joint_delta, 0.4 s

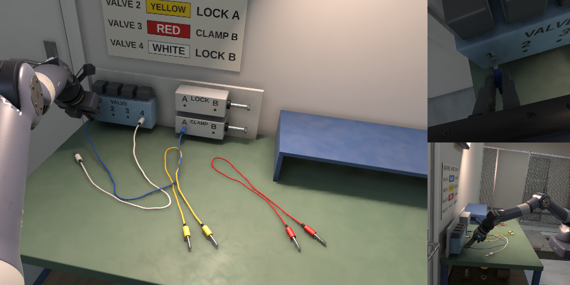R joints -25 73 29 -20 45 36, 794 283 62, 60 1 -80, 0 -100 -1, 12. Torso joints 516. Base. Camera 33 -210 555, 82 13 -56, 19 -98 6

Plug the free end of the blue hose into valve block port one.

R508556388519547467488 B500500500
